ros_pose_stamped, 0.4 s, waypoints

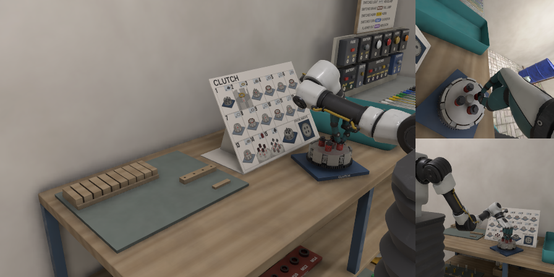R 468 -396 101, 0 0 -100, -39 -92 0, 1, tips 15 35 124, 16 57 125, 7 45 63, -10 42 56, -22 41 51. Base. Camera -14 593 512, 68 -63 -37, -68 -73 -1
pose: {position: {x: 0.4684, y: -0.3962, z: 0.1007}, orientation: {x: 0.980, y: -0.197, z: -0.001, w: 0.001}}
gripper: {position: 0.0007}
thumb: {thumb_x: 0.0153, thumb_y: 0.0355, thumb_z: 0.1242}
index: {index_x: 0.0160, index_y: 0.0573, index_z: 0.1248}
middle: {middle_x: 0.0066, middle_y: 0.0452, middle_z: 0.0628}
ring: {ring_x: -0.0104, ring_y: 0.0421, ring_z: 0.0561}
little: {little_x: -0.0219, little_y: 0.0415, little_z: 0.0511}
base: {forward: 0.0000, left: 0.0000, turn_left: 0.000}

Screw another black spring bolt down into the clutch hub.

pose: {position: {x: 0.4687, y: -0.3966, z: 0.1037}, orientation: {x: 0.991, y: -0.137, z: -0.001, w: 0.001}}
gripper: {position: 0.0004}
thumb: {thumb_x: 0.0144, thumb_y: 0.0355, thumb_z: 0.1242}
index: {index_x: 0.0160, index_y: 0.0563, index_z: 0.1248}
middle: {middle_x: 0.0065, middle_y: 0.0455, middle_z: 0.0630}
ring: {ring_x: -0.0107, ring_y: 0.0424, ring_z: 0.0556}
little: {little_x: -0.0213, little_y: 0.0408, little_z: 0.0513}
base: {forward: 0.0000, left: 0.0001, turn_left: 0.000}
